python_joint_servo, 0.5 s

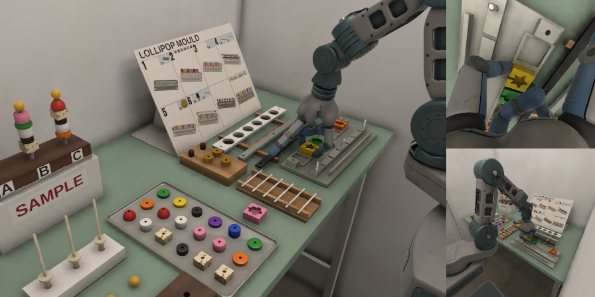R joints 28 -20 10 132 3 33 11, 513 -134 887, 9 -5 -99, 93 -35 10, 39, tips 0 -32 157, 129 0 133, 0 27 160, 23 0 99. Torso joints 585. Base. Camera 125 749 1434, 52 -67 -52, -77 -63 4
arm.servo_j([0.489, -0.354, 0.170, 2.298, 0.047, 0.579, 0.192])
arm.gripper.move(0.039)
arm.move_thumb(0.000, -0.032, 0.157)
arm.move_index(0.129, 0.000, 0.133)
arm.move_middle(0.000, 0.027, 0.160)
arm.move_ring(0.023, 0.000, 0.099)
torso.move(0.585)
base.move(0.000, 0.000, 0.000)

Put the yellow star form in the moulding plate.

arm.servo_j([0.489, -0.353, 0.173, 2.300, 0.047, 0.573, 0.193])
arm.gripper.move(0.055)
arm.move_thumb(0.000, -0.043, 0.156)
arm.move_middle(0.000, 0.032, 0.160)
